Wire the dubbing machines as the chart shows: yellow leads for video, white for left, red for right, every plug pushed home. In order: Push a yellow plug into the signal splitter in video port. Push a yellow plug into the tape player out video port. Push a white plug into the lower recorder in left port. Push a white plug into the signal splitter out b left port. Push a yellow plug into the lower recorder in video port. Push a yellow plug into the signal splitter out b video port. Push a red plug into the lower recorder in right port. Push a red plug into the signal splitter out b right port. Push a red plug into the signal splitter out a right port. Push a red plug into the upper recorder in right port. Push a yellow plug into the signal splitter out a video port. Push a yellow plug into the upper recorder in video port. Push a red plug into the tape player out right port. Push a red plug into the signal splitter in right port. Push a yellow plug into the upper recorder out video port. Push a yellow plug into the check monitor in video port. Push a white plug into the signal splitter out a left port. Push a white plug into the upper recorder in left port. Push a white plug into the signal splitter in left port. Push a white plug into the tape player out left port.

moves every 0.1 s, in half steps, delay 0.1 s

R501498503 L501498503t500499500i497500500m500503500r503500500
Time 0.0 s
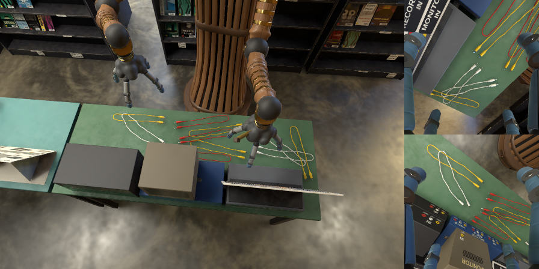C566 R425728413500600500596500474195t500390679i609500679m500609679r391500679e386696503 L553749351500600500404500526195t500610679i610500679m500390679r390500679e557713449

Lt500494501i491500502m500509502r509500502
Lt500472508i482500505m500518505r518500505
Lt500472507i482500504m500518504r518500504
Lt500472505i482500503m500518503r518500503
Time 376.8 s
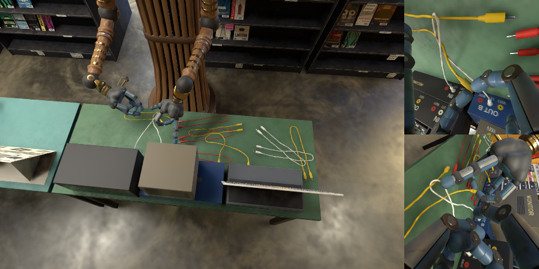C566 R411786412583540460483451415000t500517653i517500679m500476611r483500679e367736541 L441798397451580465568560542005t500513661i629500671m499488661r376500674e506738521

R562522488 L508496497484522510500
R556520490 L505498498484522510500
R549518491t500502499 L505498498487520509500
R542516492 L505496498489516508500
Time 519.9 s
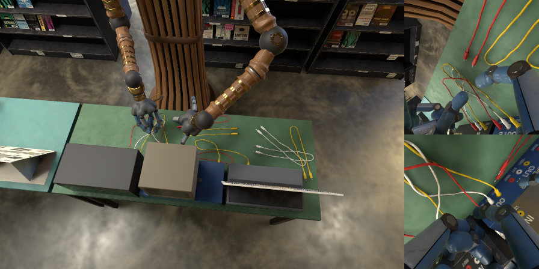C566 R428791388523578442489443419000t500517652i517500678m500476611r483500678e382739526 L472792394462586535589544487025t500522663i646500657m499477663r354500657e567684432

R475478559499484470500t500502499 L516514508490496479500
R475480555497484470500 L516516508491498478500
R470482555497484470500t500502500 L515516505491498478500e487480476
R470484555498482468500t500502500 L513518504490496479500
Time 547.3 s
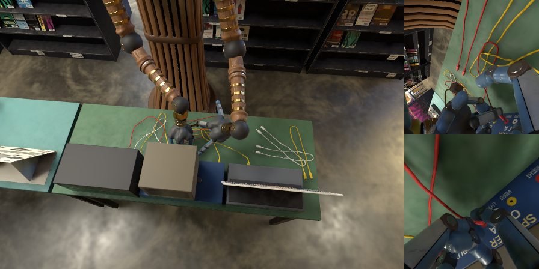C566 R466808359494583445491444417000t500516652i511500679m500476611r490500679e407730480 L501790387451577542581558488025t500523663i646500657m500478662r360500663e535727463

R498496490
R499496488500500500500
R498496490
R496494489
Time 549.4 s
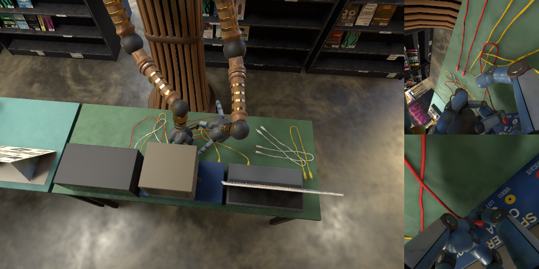C566 R465809356493584446491445417000t500517652i510499678m500476611r490500677e408729476 L501790387451577542581558488025t500523663i646500657m500478662r360500663e535726462

R503498513
R501498512
hold
hold
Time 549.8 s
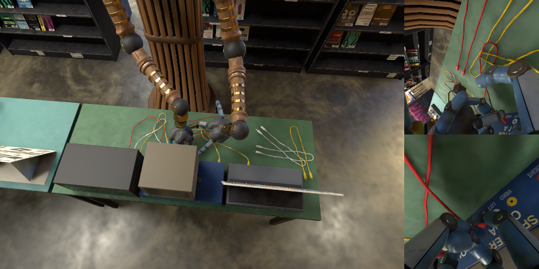C566 R466809358493583445491445417000t500517652i510506678m500475611r490507677e407730478 L501790387451577542581558488025t500523663i646500657m500478662r360500663e534727462

hold
Ri507500501r493500501
Rt500503497
Ri507500501r493500501
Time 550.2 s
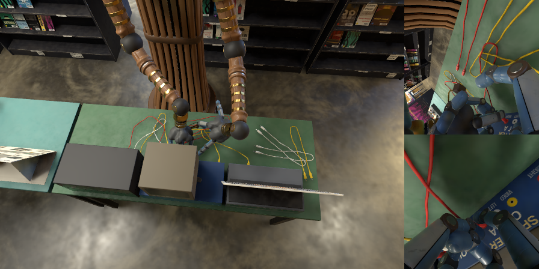C566 R466809358493583445491445417000t500516652i511507678m500476611r489507678e407730478 L501790387451577542581558488025t500523663i646500657m500478662r360500663e534727463

Ri507499501r493499500
Ri503496500r497496500
Ri500495500r500495501
Rt500503498i499496500r502495501
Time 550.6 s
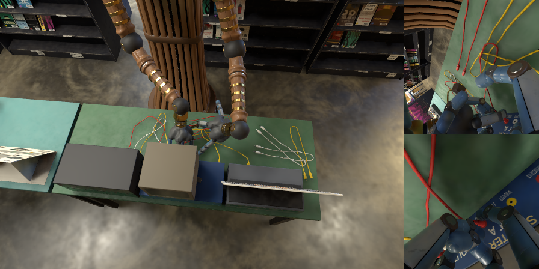C566 R466809358493583445491445417000t500517651i519505679m500476611r481506678e407730478 L501790387451577542581558488025t500523663i646500657m500478662r360500663e535727463

Rt500502499i499497500
Ri499498500
Rt500502499r501499500
Rt500502500
Rt500502500
Rt500502500
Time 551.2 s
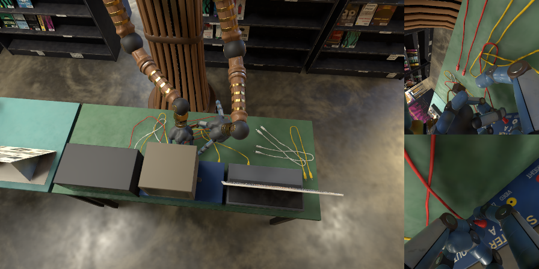C566 R466809358493583445491445417000t500516654i517500679m500475611r483500679e407730478 L501790387451577542581558488025t500523663i646500657m500478662r360500663e535727463

Rt500503498
Rt500504495
R496498503
Rt500504494
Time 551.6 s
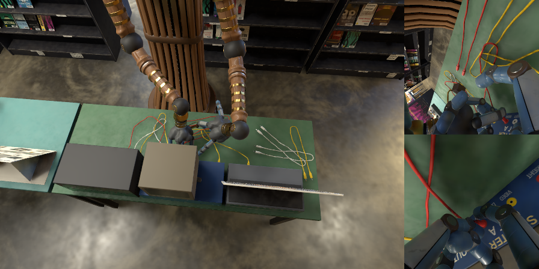C566 R466809358493583445491445417000t500516654i517500679m500476611r483500679e407730478 L501790387451577542581558488025t500523663i646500657m500478662r360500663e535727463

hold
hold
R496472521500498496500
R494450539499496493500t500502498 L500498504
R479446561498492486500t500502499 L504496513496504496500e513500506
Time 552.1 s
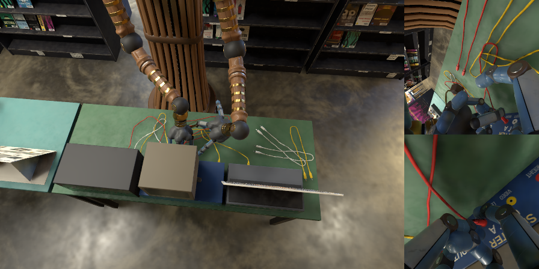C566 R466807360495583445491445417000t500517652i517500679m500476611r483500679e406731481 L501790387451577542581558488025t500523663i646500657m500478662r360500663e535727463

R462448575499490479500 L513498524491510491500e520502519
R449452580498490477500t500502499 L520500532488514487500e519504530
R443458579497488479500t500502499 L522504536487518487500e518506536
R437466576496488476500t500502500 L522508536485518486500e520506537
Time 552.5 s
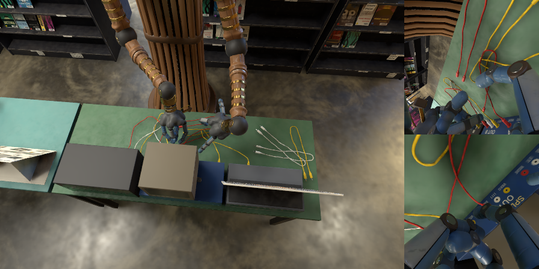C566 R459795375510583445489446417000t500517653i517500679m500476611r483500679e394738501 L504790391458582540583552480025t500523663i646500657m500478662r360500663e537728468

R435470572497488474500t500502500 L523512534486518484500e521506538
R435476563498486472500 L521512530486520484500e523502534
R436480557497484470500t500504495 L518512527486520484500e524500532
R432478555496484469500 L517514524486518484500e530496530
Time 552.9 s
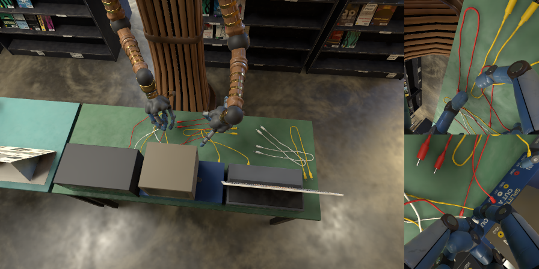C566 R446789390531578446487447416000t500515656i517500679m500476611r483500679e383739524 L510793398474590534584539462025t500523663i646500657m500478662r360500663e541730478

R430478555496484469500t500504494e465488570 L514516525486518484500e535492529
R430482555496482467500 L513518524486518484500e541488525
R431486553496482467500 L509522522486518484500e547484521
R426488550498484468500 L508526520486518484500e551478514
